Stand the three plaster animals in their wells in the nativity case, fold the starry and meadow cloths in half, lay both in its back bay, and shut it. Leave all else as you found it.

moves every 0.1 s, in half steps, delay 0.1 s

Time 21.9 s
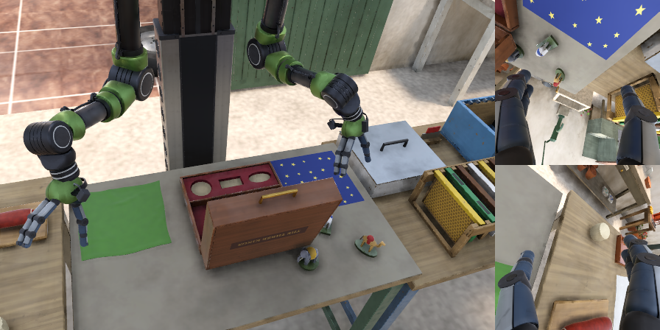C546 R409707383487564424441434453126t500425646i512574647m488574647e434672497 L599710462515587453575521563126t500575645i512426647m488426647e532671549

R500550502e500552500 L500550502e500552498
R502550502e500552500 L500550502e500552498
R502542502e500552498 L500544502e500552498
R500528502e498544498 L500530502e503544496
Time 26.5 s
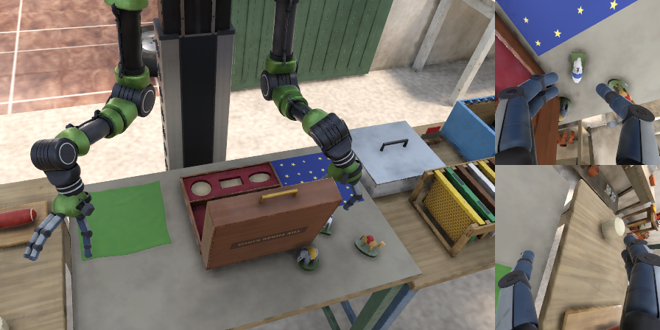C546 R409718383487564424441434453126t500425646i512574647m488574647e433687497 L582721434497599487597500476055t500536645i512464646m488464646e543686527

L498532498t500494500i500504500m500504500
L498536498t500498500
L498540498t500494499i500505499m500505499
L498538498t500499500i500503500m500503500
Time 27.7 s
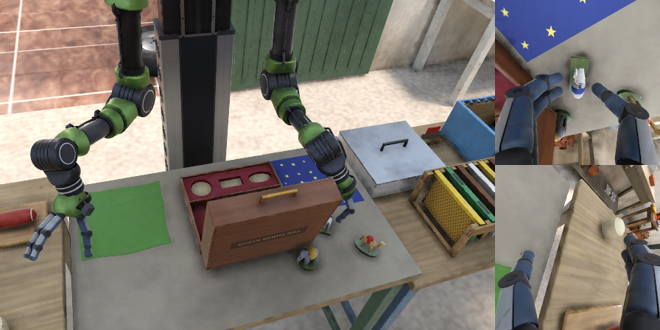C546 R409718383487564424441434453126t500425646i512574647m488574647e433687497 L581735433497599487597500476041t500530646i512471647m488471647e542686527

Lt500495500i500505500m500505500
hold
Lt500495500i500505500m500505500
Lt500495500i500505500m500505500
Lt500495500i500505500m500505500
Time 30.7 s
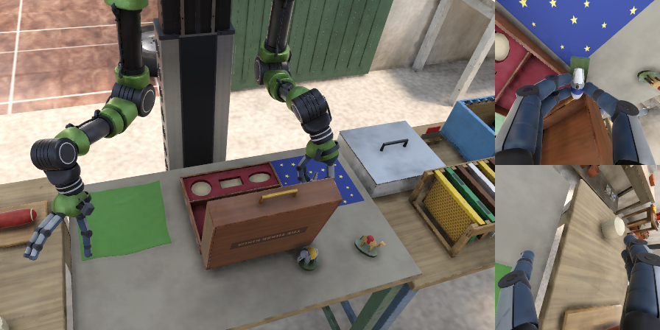C546 R409718383487564424441434453126t500425646i512574647m488574647e433687497 L565716449493599485584498446015t500517645i512484647m488484647e538686548

L405500538502534500500
L402498536502534500500
L400498531502534500500
L401498528502536500500
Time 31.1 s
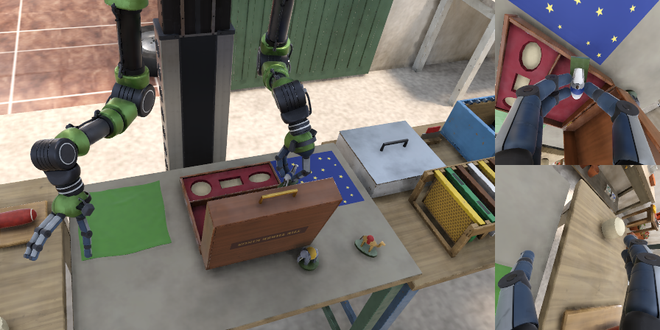C546 R409718383487564424441434453126t500425646i512574647m488574647e433687497 L549716456490599488571498430015t500517645i512484647m488484647e539684558

L403500524504536501500
L406502522504534503500
L412504523502532502500
L418506524502530502500
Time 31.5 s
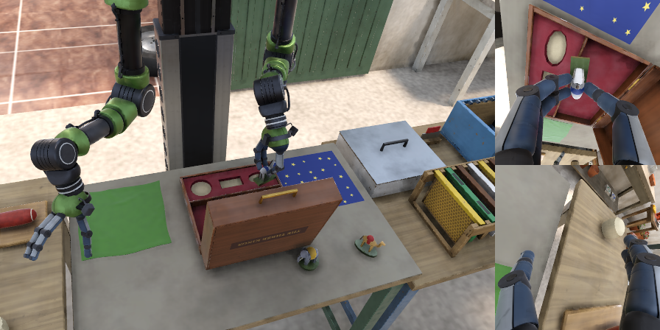C546 R409718383487564424441434453126t500425646i512574647m488574647e433687497 L532716460489599492555499416015t500517645i512484647m488484647e545683561

L424512523502528502500
L428520522502522502500
L436526519500518502500
L449528517500516500500
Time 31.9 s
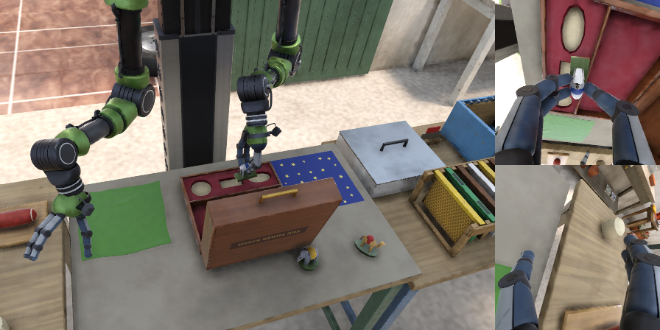C546 R409718383487564424441434453126t500425646i512574647m488574647e433687497 L518718463487599495540500408015t500517645i512484647m488484647e550683560

L464526513500514500500
L474522508
L485514504500506502500
L493506503
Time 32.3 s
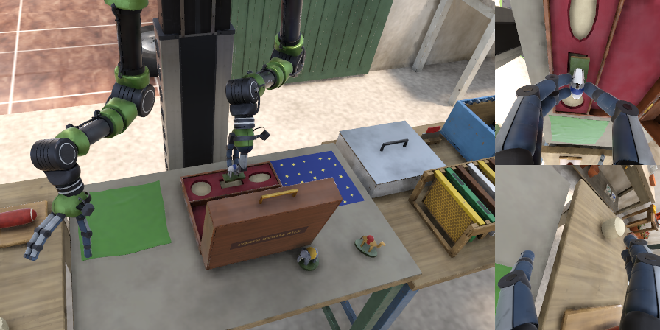C546 R409718383487564424441434453126t500425646i512574647m488574647e433687497 L511723465487599496532500405015t500517645i512484647m488484647e552683559

hold
hold
hold
L500506502
L499512504
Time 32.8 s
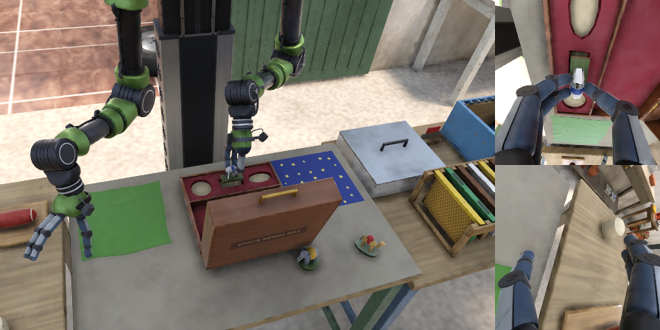C546 R409718383487564424441434453126t500425646i512574647m488574647e433687497 L510723466487599496531500405015t500517645i512484647m488484647e553683559

L499516504
L499516504
L499516504
L501514504
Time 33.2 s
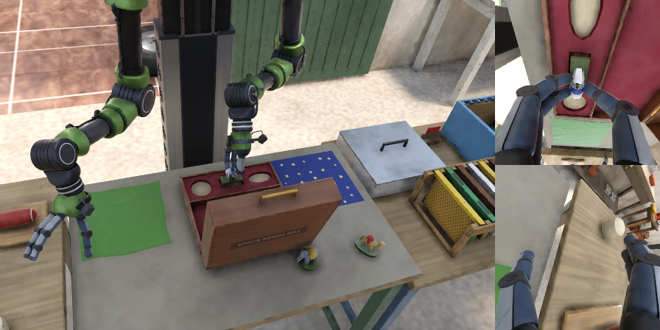C546 R409718383487564424441434453126t500425646i512574647m488574647e433687497 L509726466487599496531500405015t500517645i512484647m488484647e553683559

L502512502
L502512502
L500510502
L500508502
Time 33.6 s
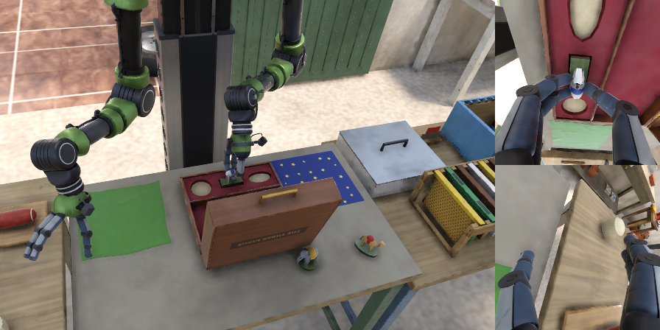C546 R409718383487564424441434453126t500425646i512574647m488574647e433687497 L510728466487599496531500405015t500517645i512484647m488484647e553683560

hold
L500502502
hold
hold
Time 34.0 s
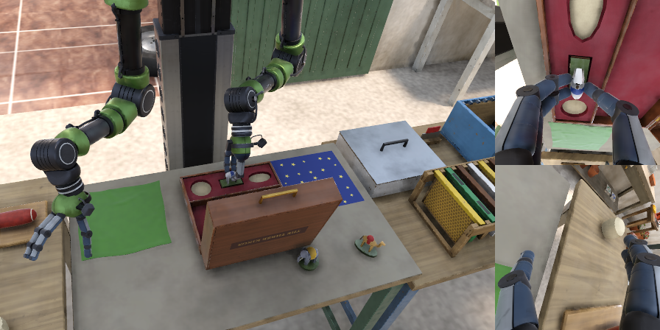C546 R409718383487564424441434453126t500425646i512574647m488574647e433687497 L510730466487599496531500405015t500517645i512484647m488484647e553683560

hold
Lt500496499i500504499m500504499
Lt500499500i500501500m500501500
Lt500502500i500498500m500498500
Lt500503500i500497500m500497500
Lt500504500i500496500m500496500
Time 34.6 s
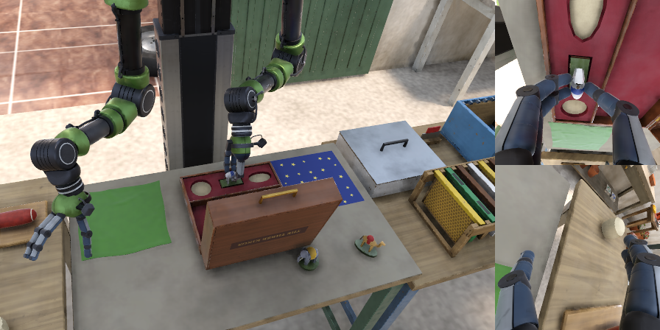C546 R409718383487564424441434453126t500425646i512574647m488574647e433687497 L510730466487599496531500405017t500518646i512483647m488483647e553683560

Lt500508500i500492500m500492500
Lt500514500i500486500m500486500
hold
hold
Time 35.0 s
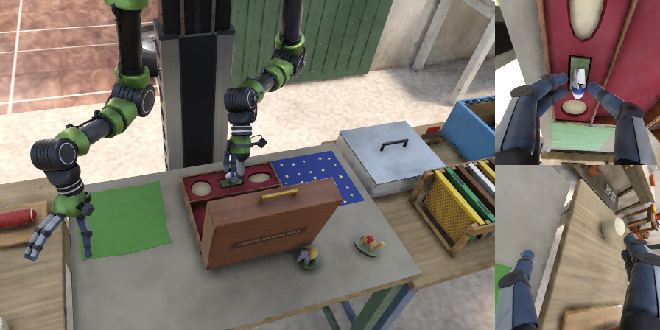C546 R409718383487564424441434453126t500425646i512574647m488574647e433687497 L509730466487599496531500405033t500526646i512475647m488476647e553683560

hold
hold
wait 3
L500488502
L502474502
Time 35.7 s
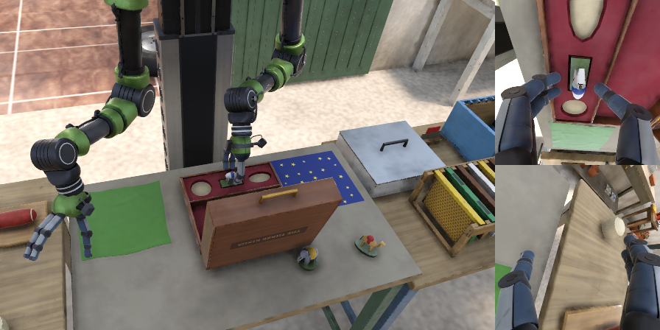C546 R409718383487564424441434453126t500425646i512574647m488574647e433687497 L509730466487599496531500405049t500534646i512467647m488467647e553683560

L502456502
L504444503
L503440505
L505444505
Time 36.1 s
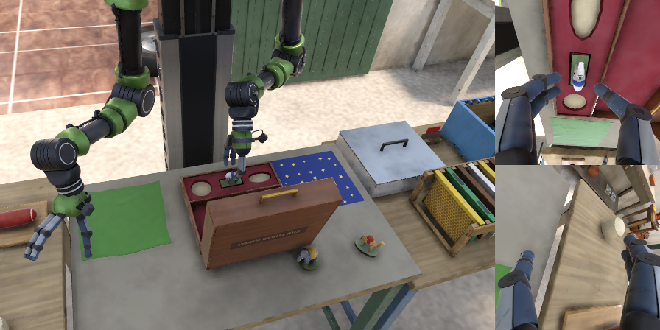C546 R409718383487564424441434453126t500425646i512574647m488574647e433687497 L510724466486599496531500405049t500534646i512467647m488467647e553683560

L513460506498490500500
L523474506498478500500
L540484504496468501500
L554488502496462501500
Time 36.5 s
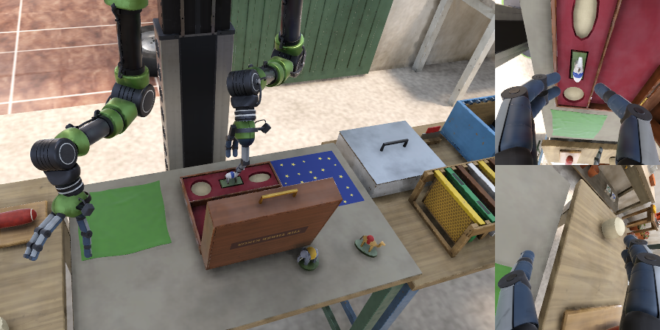C546 R409718383487564424441434453126t500425646i512574647m488574647e433687497 L512716466487599494536499407049t500534646i512467647m488467647e553683559

L575490499494460501500
L589492497496460499500
L602492497496462499500
L606492496496462499500
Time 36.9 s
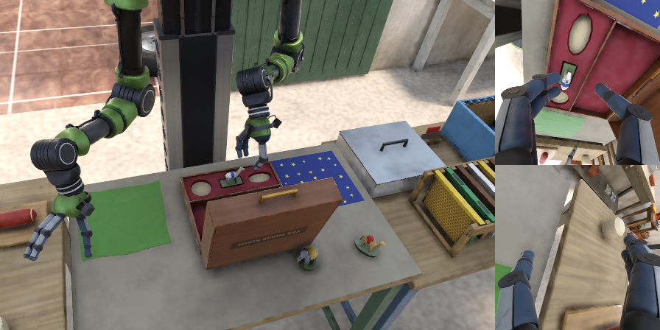C546 R409718383487564424441434453126t500425646i512574647m488574647e433687497 L523714466488599489556498417049t500534646i512467647m488467647e551682564

L610492494494462499500
L613492491494462499500
L613494489494462499500
L611498486494462499500
